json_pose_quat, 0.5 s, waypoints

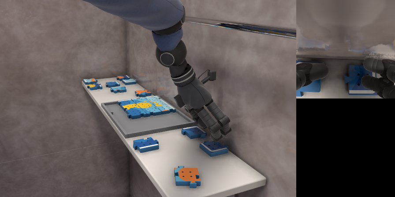R 850 -439 44, 49 -5 -87, -2 -100 4, 52, tips 0 -38 162, 15 37 163, -15 36 164. Base. Camera 393 -1073 403, 36 87 -33, 92 -38 0
{"arm": {"position": [0.850, -0.439, 0.044], "rotation": [0.023, 0.967, -0.006, 0.253], "gripper": 0.052, "thumb": [0.000, -0.038, 0.162], "index": [0.015, 0.037, 0.163], "middle": [-0.015, 0.036, 0.164]}, "base": [0.000, 0.000, 0.000]}

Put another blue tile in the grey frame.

{"arm": {"position": [0.850, -0.441, 0.027], "rotation": [0.026, 0.968, -0.005, 0.251], "middle": [-0.015, 0.037, 0.164]}}
